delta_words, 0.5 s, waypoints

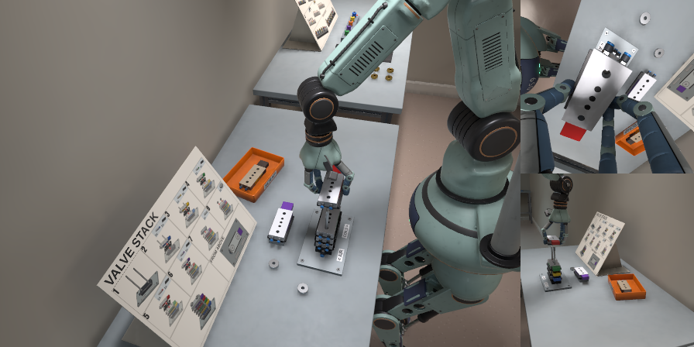R 111 688 673, 8 100 -2, -94 9 33, 33, tips 0 -58 146, 5 5 145, -5 5 145. Base. Camera 887, -4 68 73, 100 6 0

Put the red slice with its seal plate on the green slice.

R left 1 down 10 away 1 tipnear 1 cw 1 close 3t500532495i480481482m521480480
